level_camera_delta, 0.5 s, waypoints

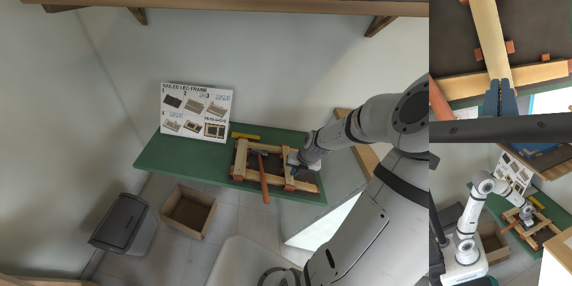R 350 595 374, 4 99 11, 94 0 -35, 2. Base. Head 29 47. Camera 1508, 0 73 68, 100 0 0

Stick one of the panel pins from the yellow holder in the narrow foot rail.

R501505500500500500501 B500500500 E501500
